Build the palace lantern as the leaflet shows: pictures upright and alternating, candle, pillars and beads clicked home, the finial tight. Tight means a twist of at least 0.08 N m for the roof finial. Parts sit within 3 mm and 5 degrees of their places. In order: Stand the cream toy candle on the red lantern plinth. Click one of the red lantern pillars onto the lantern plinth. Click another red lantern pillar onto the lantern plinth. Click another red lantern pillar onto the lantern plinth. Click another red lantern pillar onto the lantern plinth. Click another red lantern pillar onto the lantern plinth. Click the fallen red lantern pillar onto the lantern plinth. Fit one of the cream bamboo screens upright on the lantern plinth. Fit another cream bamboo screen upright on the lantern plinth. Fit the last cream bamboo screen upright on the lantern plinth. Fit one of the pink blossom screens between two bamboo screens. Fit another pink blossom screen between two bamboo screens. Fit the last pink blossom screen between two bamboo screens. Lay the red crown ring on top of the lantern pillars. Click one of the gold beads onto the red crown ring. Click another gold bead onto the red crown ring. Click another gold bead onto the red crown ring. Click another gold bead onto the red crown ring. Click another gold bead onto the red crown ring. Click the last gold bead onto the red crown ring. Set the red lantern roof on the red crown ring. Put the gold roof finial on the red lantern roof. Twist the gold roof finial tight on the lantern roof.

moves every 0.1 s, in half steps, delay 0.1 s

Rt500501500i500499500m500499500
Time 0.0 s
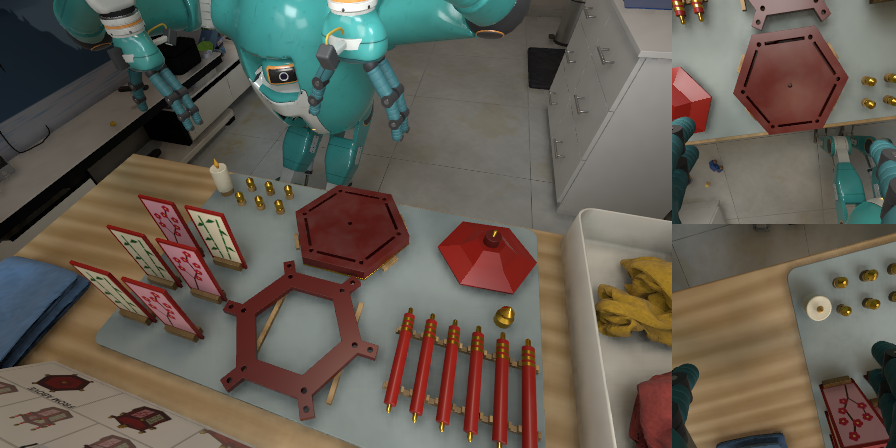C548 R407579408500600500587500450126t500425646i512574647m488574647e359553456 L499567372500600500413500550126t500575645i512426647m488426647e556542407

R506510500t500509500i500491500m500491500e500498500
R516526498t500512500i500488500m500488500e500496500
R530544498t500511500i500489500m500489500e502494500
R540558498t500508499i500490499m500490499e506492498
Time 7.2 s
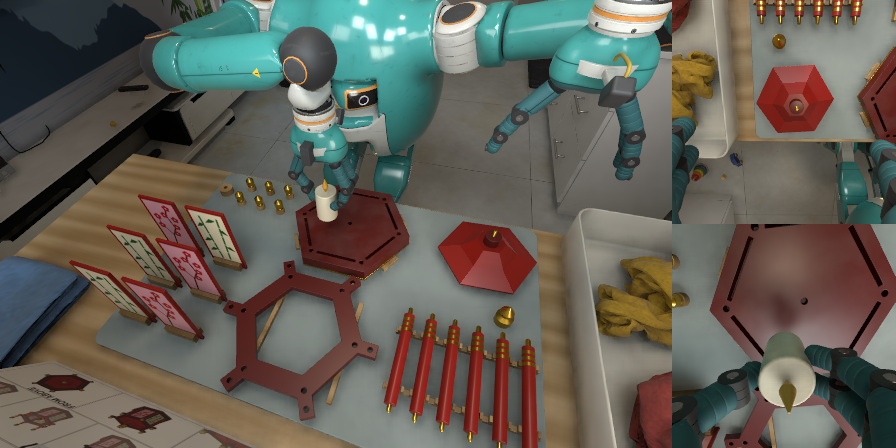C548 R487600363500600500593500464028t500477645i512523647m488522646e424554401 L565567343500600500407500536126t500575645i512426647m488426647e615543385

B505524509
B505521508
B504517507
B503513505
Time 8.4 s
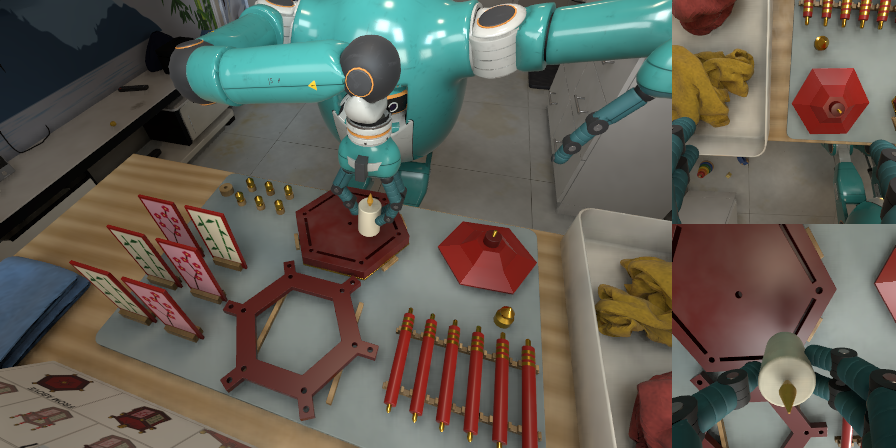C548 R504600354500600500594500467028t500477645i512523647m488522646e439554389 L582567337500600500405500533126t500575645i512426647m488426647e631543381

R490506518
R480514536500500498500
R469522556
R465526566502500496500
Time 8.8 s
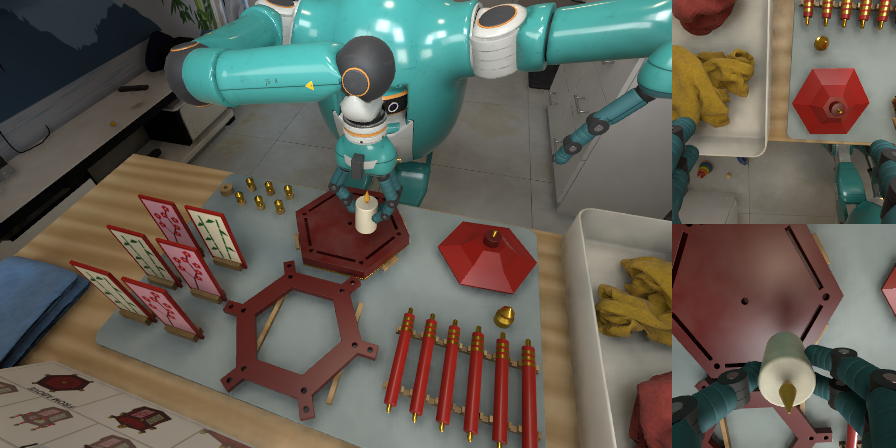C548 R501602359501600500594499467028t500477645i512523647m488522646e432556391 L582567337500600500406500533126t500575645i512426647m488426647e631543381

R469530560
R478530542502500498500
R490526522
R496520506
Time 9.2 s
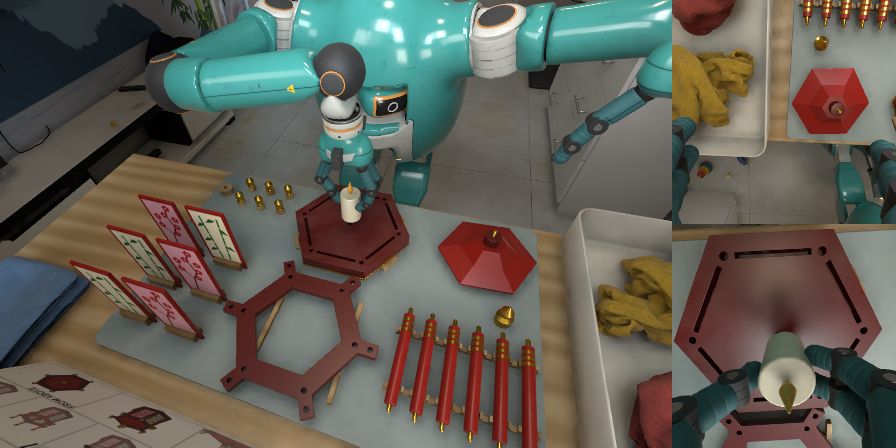C548 R495607369503600500594498467028t500477645i512523647m488522646e424560394 L582567337500600500406500533126t500575645i512426647m488426647e631543381

R498512500
hold
hold
hold
R500502500
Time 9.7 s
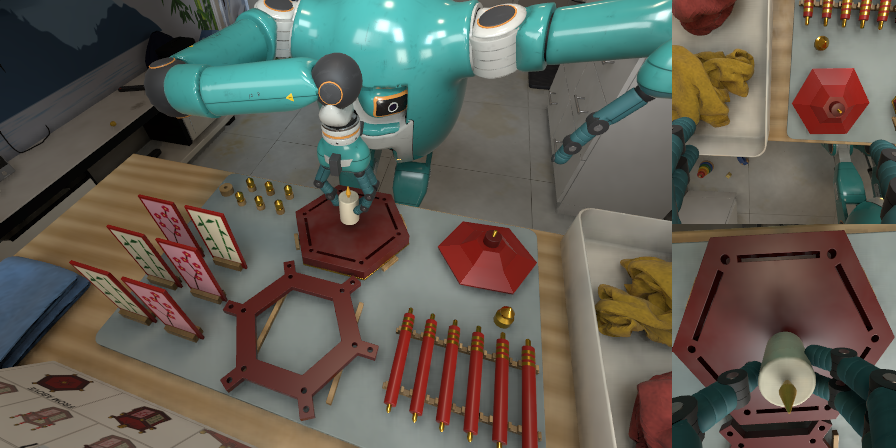C548 R495610370503600501594498467028t500477645i512523647m488522646e423562395 L582567337500600500405500533126t500575645i512426647m488426647e631543381

R500504502
R500508502
R498508500
R498508500
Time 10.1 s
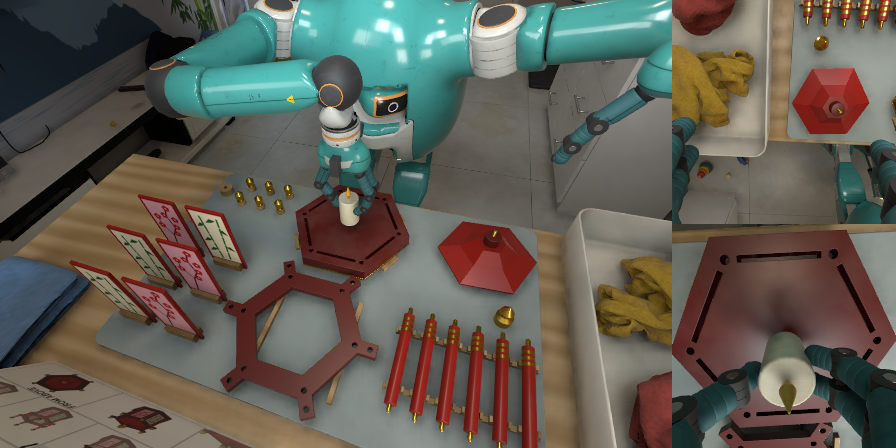C548 R495611371503600501594498467028t500477645i512523647m488522646e423563395 L582567337500600500406500533126t500575645i512426647m488426647e631543381

R500508500
R500508502
R500508502
R500508500
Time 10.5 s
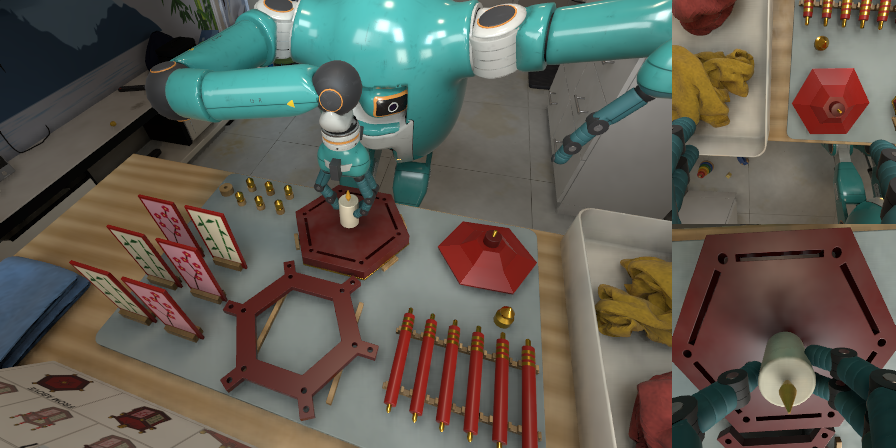C548 R494613371503600501594498467028t500477645i512523647m488522646e423564395 L582567337500600500406500533126t500575645i512426647m488426647e631543381

R500508500
R500506500
R500504500
R500504500
R500504500
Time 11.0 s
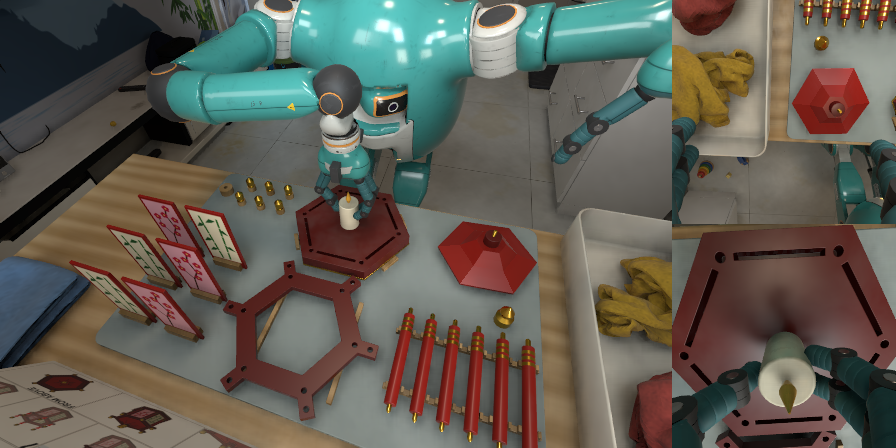C548 R495614371503600501594498467028t500477645i512523647m488522646e423564395 L582567337500600500406500533126t500575645i512426647m488426647e631543381

hold
hold
hold
R500504500
R500506500
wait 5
R500504502
R500502502
hold
R500500500
hold
hold
hold
hold
Rt500525490i500476491
hold
hold
R500498502
hold
R498498500
hold
hold
hold
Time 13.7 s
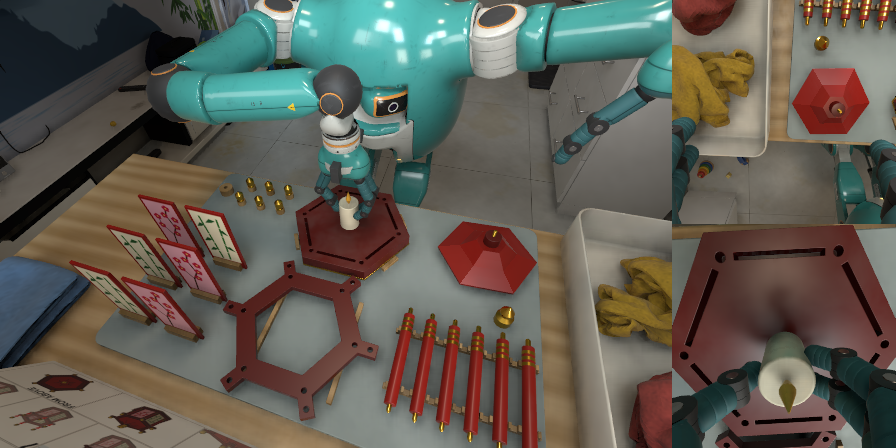C548 R495614371503600501594498467030t500476645i512524647m488523647e423564395 L582567337500600500406500533126t500575645i512426647m488426647e631543381

hold
Rt500513496i500488496m500489497
Rt500499500i500499500m500499500
Rt500499500i500501500m500501500
Rt500497500i500502500m500502500
Rt500497500i500503500m500503500
Rt500492500i500507500m500508500
Rt500488500i500514499m500515499
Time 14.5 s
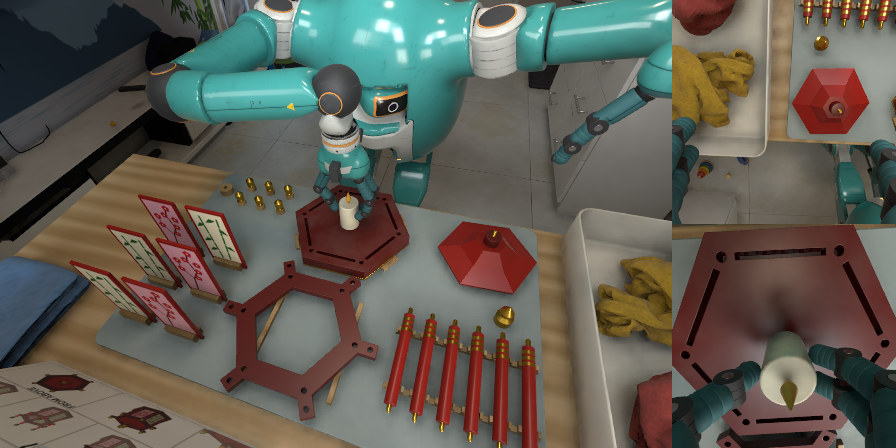C548 R494614371503600501594498467036t500473645i512527647m488526647e423564395 L582567337500600500406500533126t500575645i512426647m488426647e631543381

Rt500489500i500511499m500512499
Ri500506500m500506500
hold
R502486500
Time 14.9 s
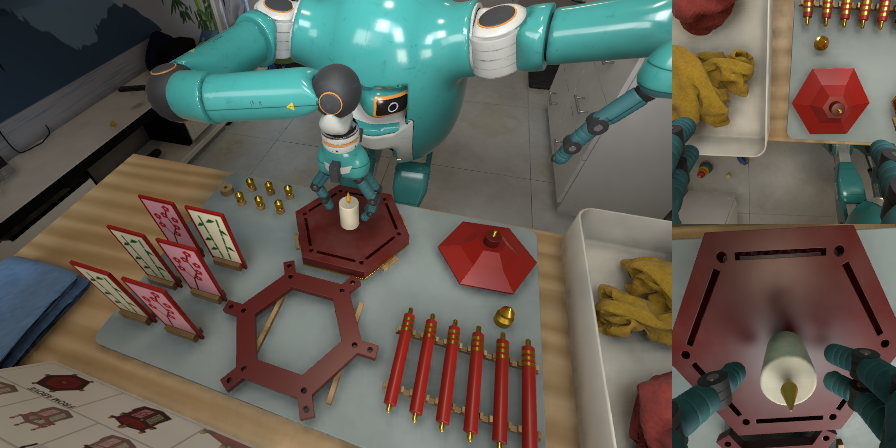C548 R494614371503600501594498467059t500462645i512538647m488538646e423564395 L582567337500600500406500533126t500575645i512426647m488426647e631543381

R502460502
R502440500e504460500
R500436500
R500450500
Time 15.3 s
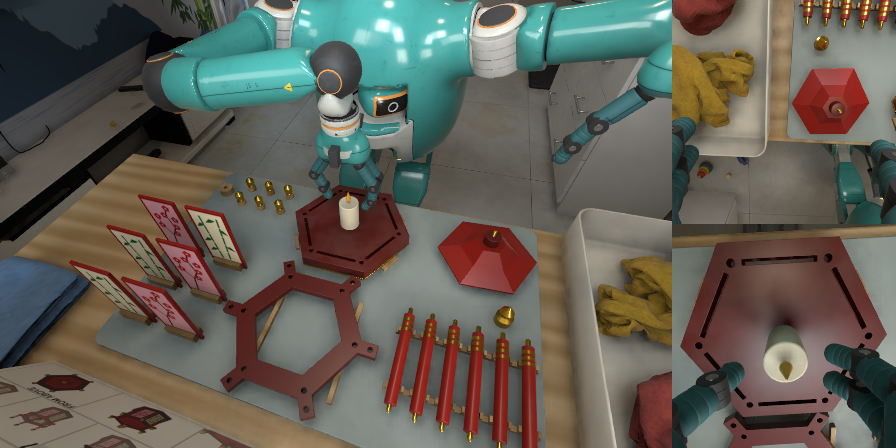C548 R495603371503600500594498467060t500461645i512538647m488538647e424557395 L582567337500600500406500533126t500575645i512426647m488426647e631543381

R502476500
hold
hold
hold
R486492500500492500500 L486508492t500492500i500509500m500509500
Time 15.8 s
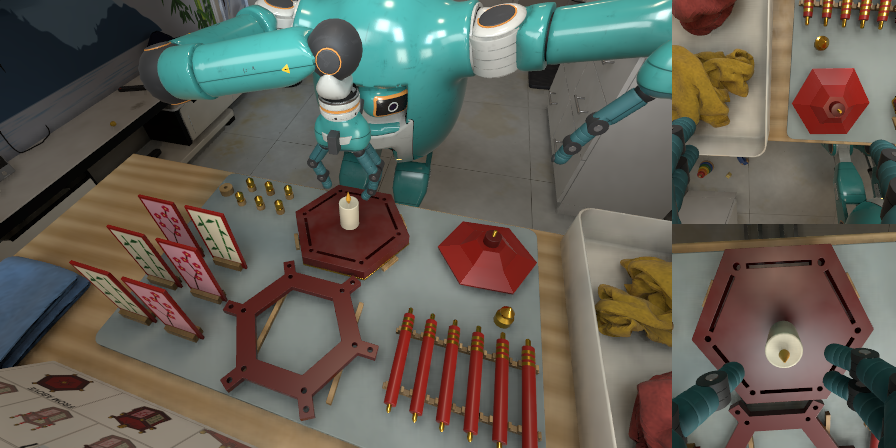C548 R495600371503600501594498467060t500461645i512538647m488538647e424556395 L582567337500600500406500533126t500575645i512426647m488426647e631543381

R470482498500482500500 L470516484t500488500i500512500m500512500
R456472494500472500500e470480518 L454526476502500498500t500489500i500511500m500511500
R446466493500466502500e464462526 L444532471504500498500t500491500i500511500m500511500e462512454
R442462493498464502500 L440534467t500493500i500511500m500511500
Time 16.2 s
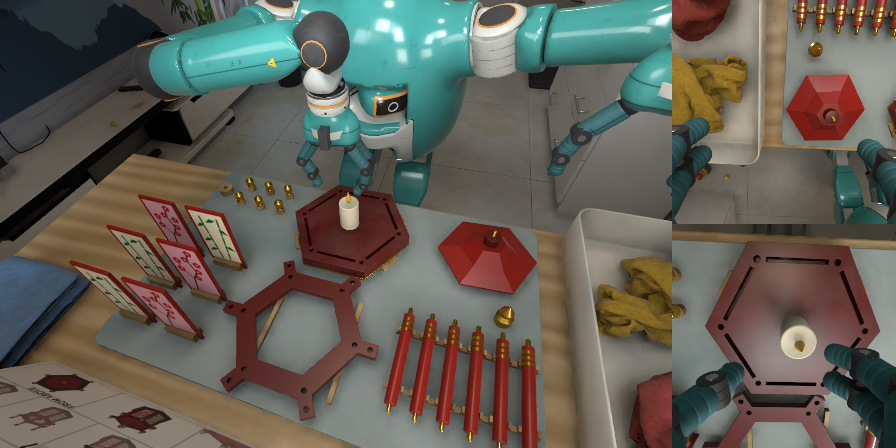C548 R488595370502600501598498482060t500461645i512538647m488538647e418551399 L575571333501600501406500533107t500563646i512438647m488438647e625545374

R442460493498464502500e464474528 L440532467t500494500i500511500m500511500e460502460
R442462495500464502500e468466530 L440536469502500500500t500494500i500511500m500511500e458500464
R442460493500464502500e468466532 L440534469502500500500t500494500i500511500m500511500
R444466493500464502500e472472530 L440534469502500500500t500493500i500511500m500511500e452504465
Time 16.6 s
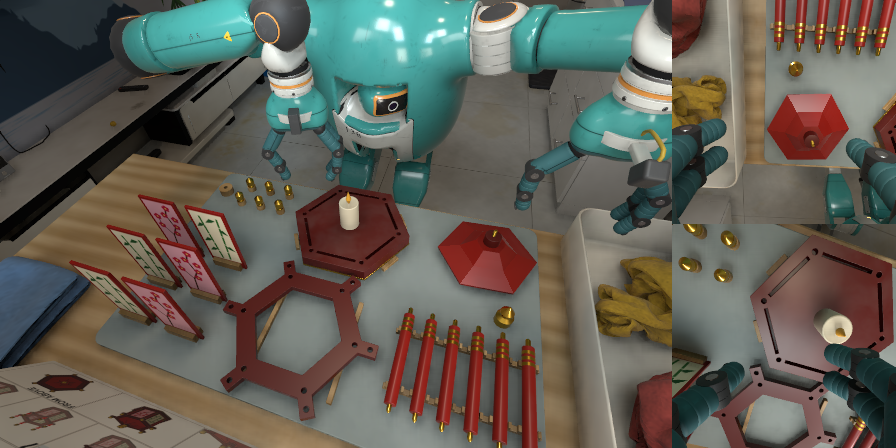C548 R475587368501600501600499509060t500461645i512538647m488538647e411545405 L562579326501600504406500533086t500555646i512452647m488452647e616546365

R448464491498462502500e476464532 L440532467502500500500t500492500i500511500m500511500
R450478489500464500500 L440534469t500491500i500512500m500512500
R454486484500464500500 L440534469502500500500t500491500i500512500m500512500e446510469
R456492482500464500500 L440534469t500491500i500512500m500512500
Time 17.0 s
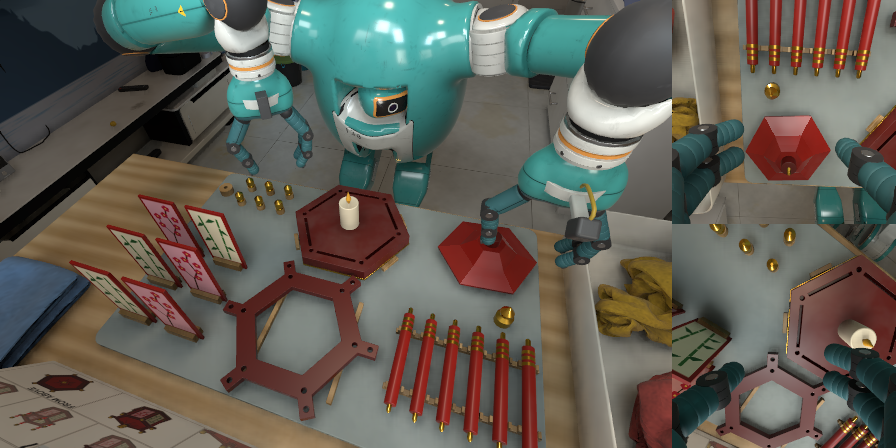C548 R465581367501600500595499533060t500461645i512538647m488538647e407541410 L550585320502600505406500533066t500547646i512464647m488464647e607548359

R458494480500464500500e488494514 L440536471502500500500t500490500i500513500m500513500
R458494480500464502500e490486516 L440536471502500498500t500489500i500506500m500506500
R458490482500462502500 L440534469t500488499i500505499m500505499
R458492482500464500500 L440532471500500500500t500487499
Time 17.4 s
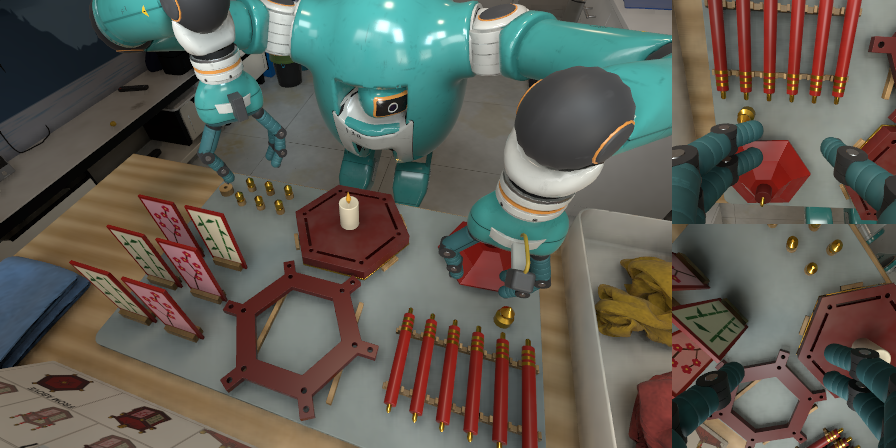C548 R456580363500600501582499557060t500461645i512538647m488538647e404540413 L537592314502600507406500533041t500535646i512477647m488477647e594551353

R458496482500464500500 L442538473502500500500t500497499i500504499m500504499
R456494482498464500500e490500510 L446542473t500491497i500510498m500510498
R456494482498462500500e492490512 L448548475502500500500t500498500i500499500m500499500
R458494482500462500500e496486512 L452552475502500498500t500489497i500505498m500505498
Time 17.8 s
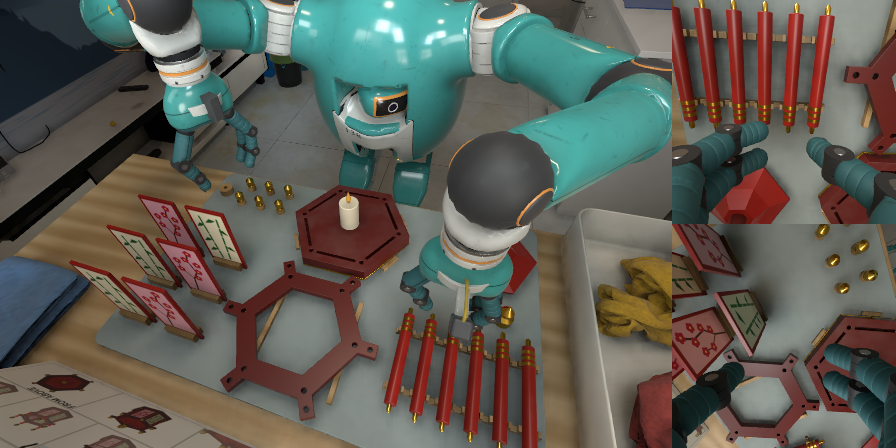C548 R445578358500600500561500579060t500461645i512538647m488538647e401540416 L523602307503600509406500533022t500523644i512484645m488484645e576556349

R462494482500464500500 L454556476502500498500t500500501i500496501m500496501
R464494484500468500500 L460550480502500500500t500498500i500502500m500502500
R468494486498474500500 L466540482t500503502i500496501m500496501
R478498492500482502500 L478528488500500500500
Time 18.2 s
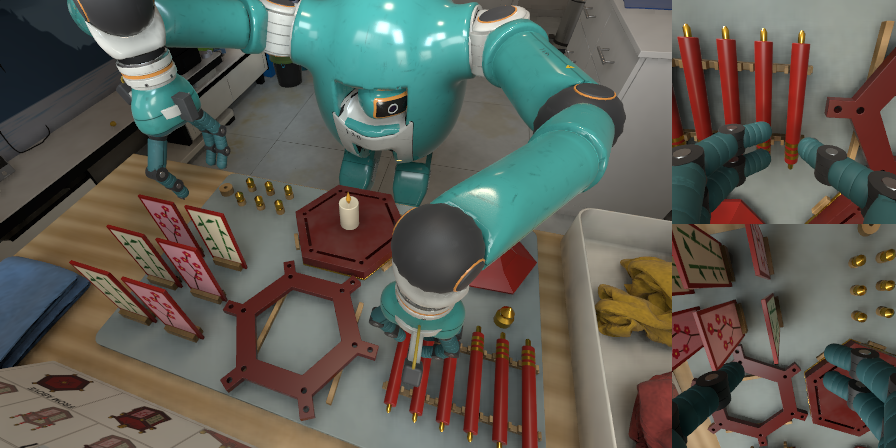C548 R438577355501600501541499591060t500461645i512538647m488538647e401540416 L515611302504599511405500533020t500520644i512482646m488482646e566560348

R488498494500490502500 L486516494i500497501m500497501
L494506496500500500500
hold
hold
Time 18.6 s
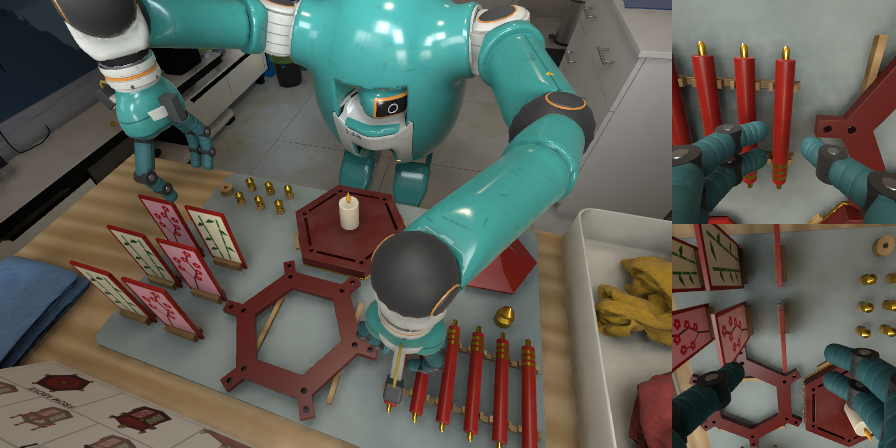C548 R435576354500600501533499594060t500461645i512538647m488538647e401540416 L511616301504599512405500533024t500521645i512480646m488480646e560562348

hold
L500504500498500494500t500498500i500502500m500502500
L496510498496500488500t500493498i500505498m500505498
L492516496494500482500t500497499i500502499m500502499
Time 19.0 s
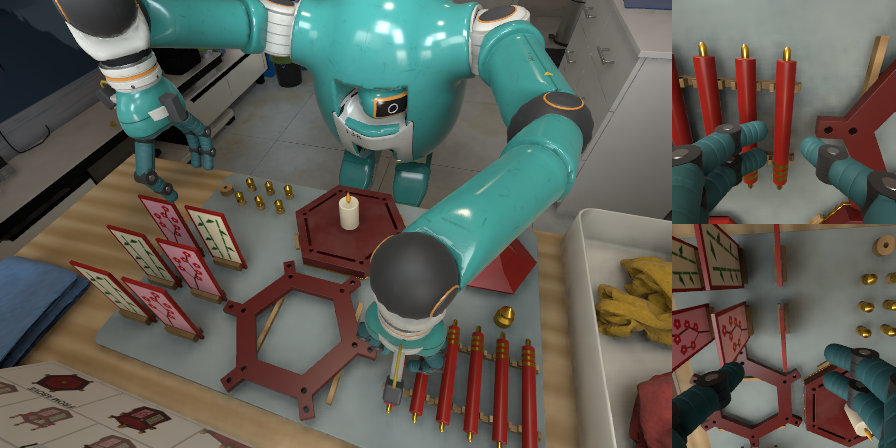C548 R435576354500600500533500594060t500461645i512538647m488538647e401540416 L511616301505599511406501533024t500521645i512480647m488480647e559562349

L492520496492500478500t500493498i500506499m500506499
L492522498492500478500t500503501i500499501m500499501
L492522498492500478500
L494516498494500482500
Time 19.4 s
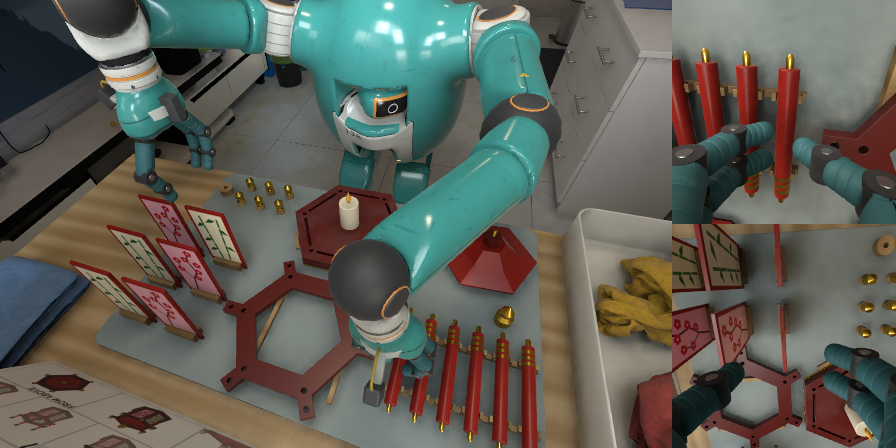C548 R435576354500600500533500594060t500461645i512538647m488538647e401540416 L510621300522597506407519532016t500517644i512484646m488484646e548564351

L496508498496502490500
L498502498
hold
hold
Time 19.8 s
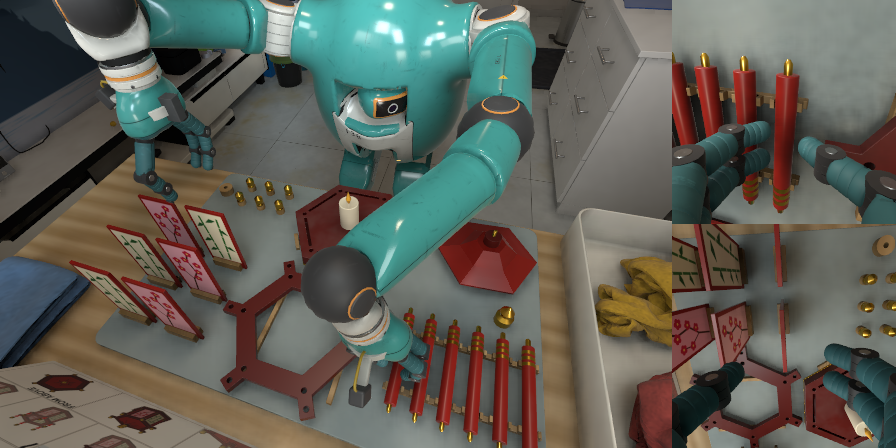C548 R435576354500600500533500594060t500461645i512538647m488538647e401540416 L509622299528596503409526532020t500520645i512482646m488482646e544564352

hold
L500502500
R500500500500498500500 L502506500500498498500
L502508500
L502510500500500500500
L504512500
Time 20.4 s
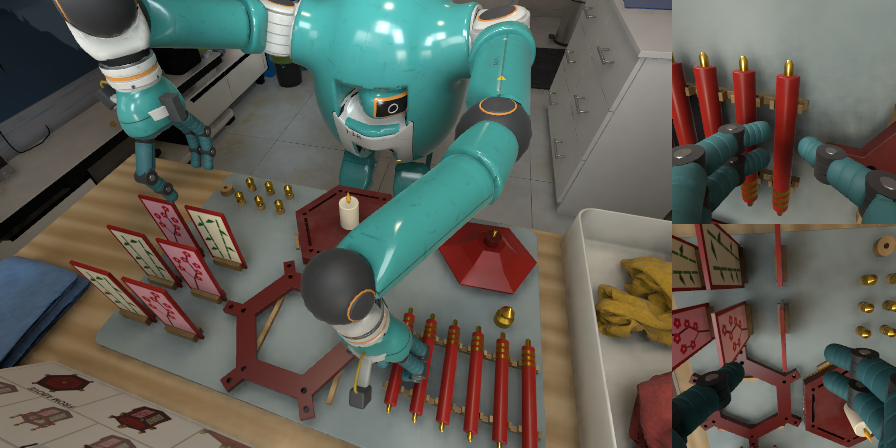C548 R435576354500600500532500595060t500461645i512538647m488538647e401540416 L510623299529596503409526531020t500520645i512482646m488482646e544565352

L504512500
L504512498
L504510498
L502510500
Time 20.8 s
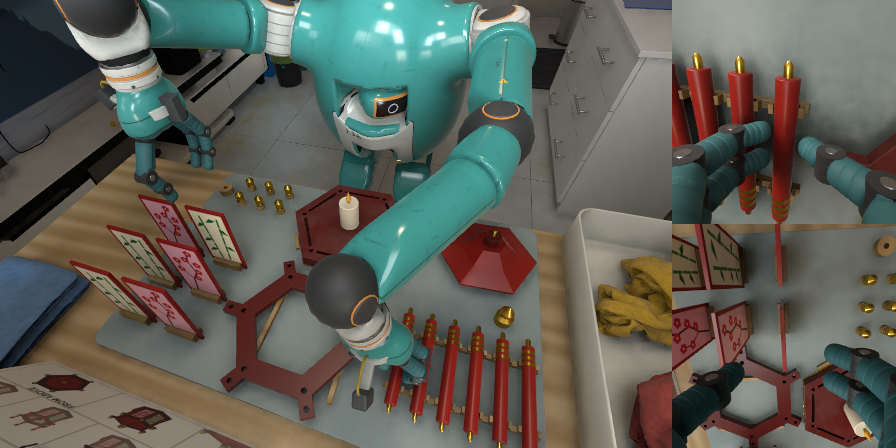C548 R435576354500600500532500595060t500461645i512538647m488538647e401540416 L510626299528596503409526532020t500520645i512482646m488482646e545566352

L502508500
hold
L500502500
hold
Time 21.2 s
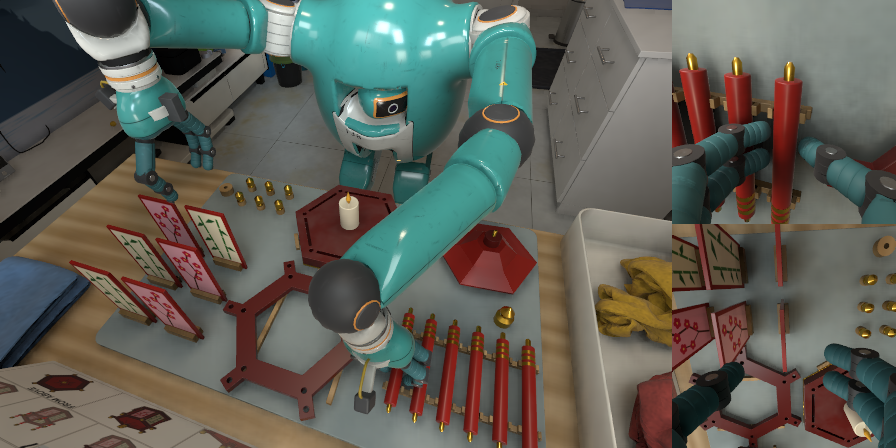C548 R435576354500600500532500595060t500461645i512538647m488538647e401540416 L511627299528596503409526532020t500520645i512482646m488482646e545567351

L500500500
hold
Lt500499500i500501500m500501500
Lt500496500i500504500m500504500
hold
Lt500496500i500504500m500504500
Lt500499500i500501500m500501500
Lt500489496i500509497m500509497
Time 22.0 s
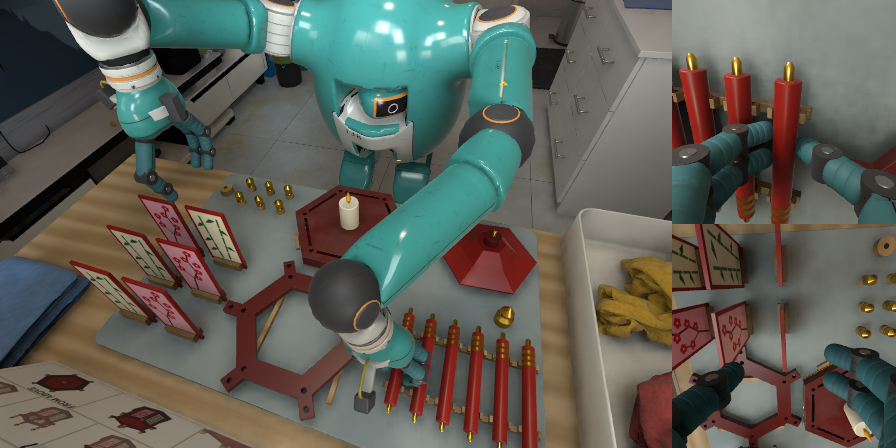C548 R435576354500600500532500595060t500461645i512538647m488538647e401540416 L511627299528596503409526532015t500517646i512485647m488485647e546567351

Lt500479490i500516493m500516493
Lt500474486i500520490m500520490
hold
Lt500475487i500520491m500520491
hold
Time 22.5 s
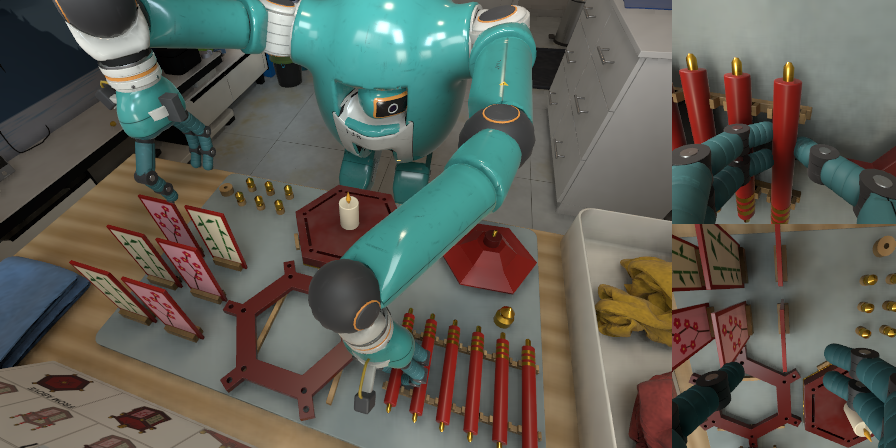C548 R435576354500600500532500595060t500461645i512538647m488538647e401540416 L511627299528596503409526532011t500515644i512486646m488486646e546567351

hold
L496488500
L492474500
L488460506496504504500
L488454518492510510500
L490454528490514518500
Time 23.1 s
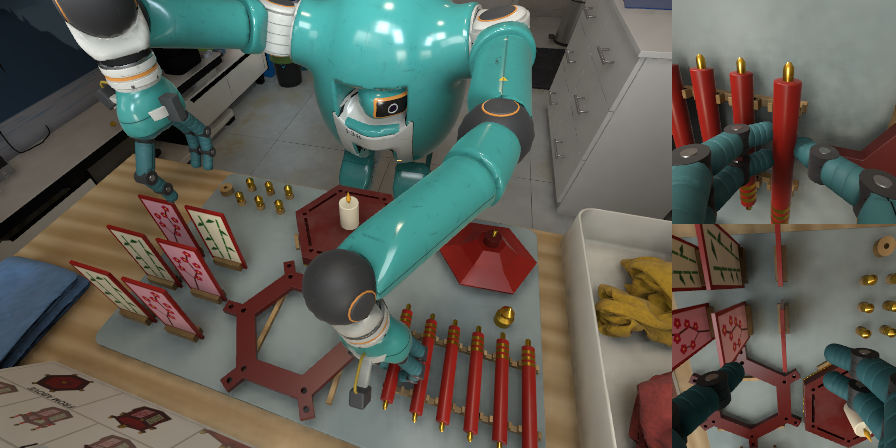C548 R435576354500600500532500595060t500461645i512538647m488538647e401540416 L509623300527596502409525532011t500515644i512486646m488486646e546564351

L490454536488518522500
L488454538486520524500
L488454540486520524500
L488456540486520524500
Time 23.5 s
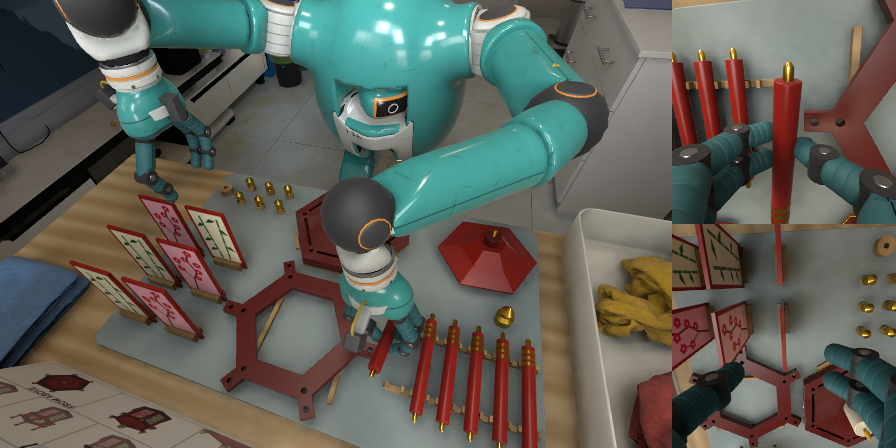C548 R435576354500600500532500595060t500461645i512538647m488538647e401540416 L506611307510599488411514544011t500515644i512486646m488486646e569557348

L490460538486522526500
L490466534486522526500
L492472530486520524500
L492478528486520524500
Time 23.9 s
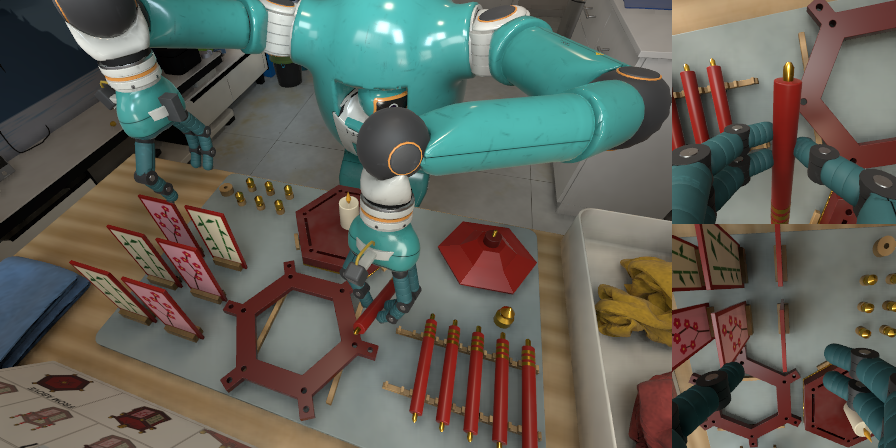C548 R435576354500600500532500595060t500461645i512538647m488538647e401540416 L503603315489597477417504556011t500515644i512486646m488486646e583556349

L494482526486522524500e560498513
L494482526486522524500
L494482526486520524500
L494486526486520526500
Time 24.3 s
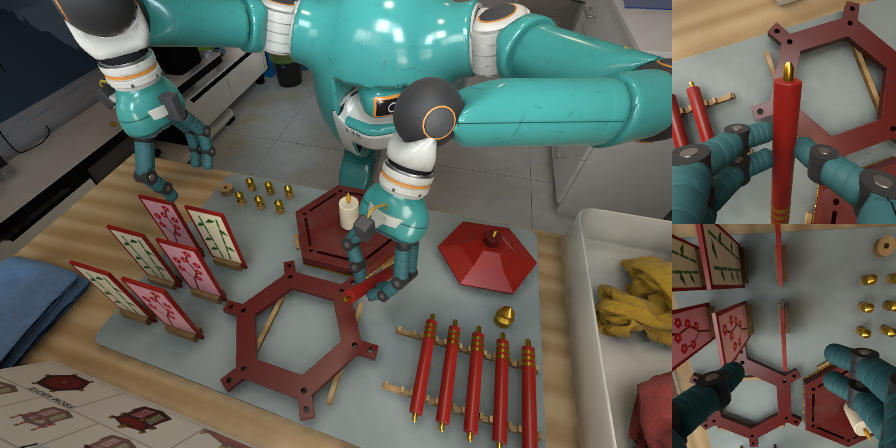C548 R435576354500600500532500595060t500461645i512538647m488538647e401540416 L501599320468590470427497568011t500515644i512486646m488486646e594556352

L494484524484522526500
L494482524484522524500
L494482524486522524500
L494484524486520524500
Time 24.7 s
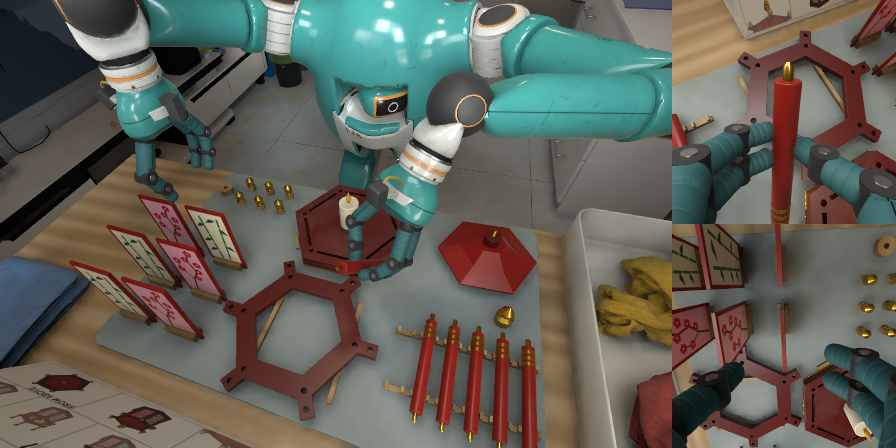C548 R435576354500600500532500595060t500461645i512538647m488538647e401540416 L499595326447578467440493580011t500515644i512486646m488486646e605558357

L494484524486520524500
L494486522486518522500
L496488518488516520500
L496492512492512514500
